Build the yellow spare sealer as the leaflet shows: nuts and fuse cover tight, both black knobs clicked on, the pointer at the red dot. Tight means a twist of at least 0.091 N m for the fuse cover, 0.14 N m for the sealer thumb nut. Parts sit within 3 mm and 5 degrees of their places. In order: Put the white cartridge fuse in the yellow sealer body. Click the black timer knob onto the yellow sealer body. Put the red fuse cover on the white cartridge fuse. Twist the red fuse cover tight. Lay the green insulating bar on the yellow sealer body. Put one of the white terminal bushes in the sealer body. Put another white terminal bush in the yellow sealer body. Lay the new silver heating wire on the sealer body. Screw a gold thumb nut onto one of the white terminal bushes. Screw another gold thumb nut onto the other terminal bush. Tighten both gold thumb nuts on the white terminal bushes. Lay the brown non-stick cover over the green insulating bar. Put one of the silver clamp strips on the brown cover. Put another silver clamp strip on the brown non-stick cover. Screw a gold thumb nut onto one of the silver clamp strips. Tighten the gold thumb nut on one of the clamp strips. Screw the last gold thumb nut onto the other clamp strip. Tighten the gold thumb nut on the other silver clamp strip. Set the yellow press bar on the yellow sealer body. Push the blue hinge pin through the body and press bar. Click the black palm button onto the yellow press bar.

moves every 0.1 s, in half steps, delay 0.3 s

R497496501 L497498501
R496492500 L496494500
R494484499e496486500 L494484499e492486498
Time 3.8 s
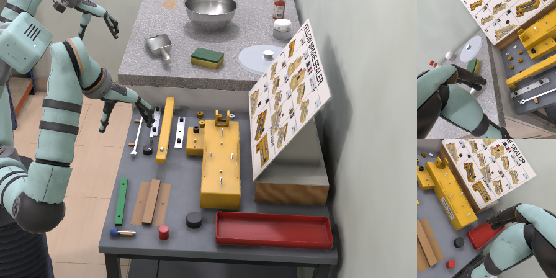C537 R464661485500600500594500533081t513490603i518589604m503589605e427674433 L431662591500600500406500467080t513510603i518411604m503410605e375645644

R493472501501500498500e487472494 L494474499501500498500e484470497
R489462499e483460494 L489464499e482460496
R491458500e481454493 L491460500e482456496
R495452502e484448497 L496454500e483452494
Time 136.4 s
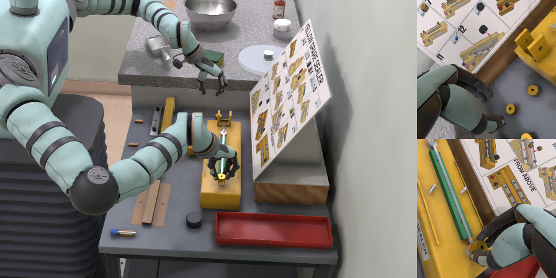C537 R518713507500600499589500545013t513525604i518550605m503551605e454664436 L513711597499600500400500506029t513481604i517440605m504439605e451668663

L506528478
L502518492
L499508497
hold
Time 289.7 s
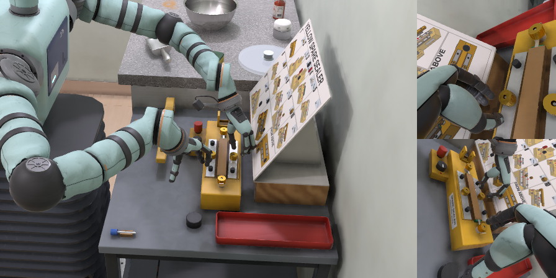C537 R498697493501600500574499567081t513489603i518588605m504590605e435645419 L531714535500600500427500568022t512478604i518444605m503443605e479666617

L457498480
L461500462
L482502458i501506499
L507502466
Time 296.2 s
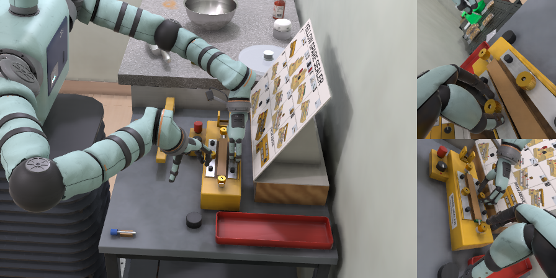C537 R498697493501600500574499567081t513489603i518588605m504590605e435645419 L527715531500600501492499600023t513479604i518443605m503443606e479667608

L498496504500466500500
L497496501500468500500
L497496501500468500500
L497496501500466500500
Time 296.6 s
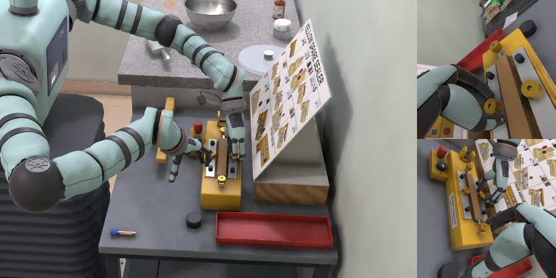C537 R498697493501600500574499567081t513489603i518588605m504590605e435645419 L527716531500600500466500594023t513479604i518443605m503443606e479666613

L497496501500466500500
L497496501498474499500
L497496501498488499500
hold
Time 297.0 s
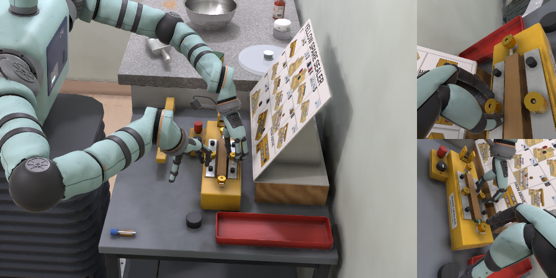C537 R498697493501600500574499567081t513489603i518588605m504590605e435645419 L527715531500600501444500583023t512479604i518443605m503443606e479665615

hold
Lt502498500i500502500m501504499
L496498503t501495500i500504500m501506499
L495500502i500504500m500506500
Lt501496500i500505500m500502500
L496498503502500501500t501501500i500505500m500499500
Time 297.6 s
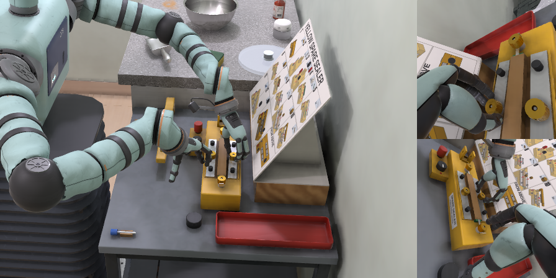C537 R498697493501600500574499567081t513489603i518588605m504590605e435645419 L527715531500600500437500578022t512478604i518443605m503444605e479665615

Lt501496499i500503499m500503499
L498498504500502500500t502488496i499508497m500506498
L498496504498514499500t502480493i499513495m500509497
L498496504498526499500t502479492i499513495m501509496
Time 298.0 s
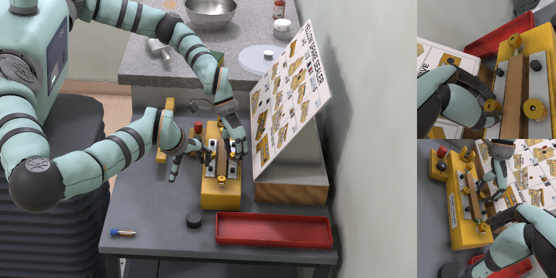C537 R498697493501600500574499567081t513489603i518588605m504590605e435645419 L526716531500600500437500578015t512475604i518447606m503446606e479665615

L498496504500532500500i499514495m501509496
L497496501500534500500
L497496501500534500500t499480492
L496496503500534500500t497483494i500512496m500507498
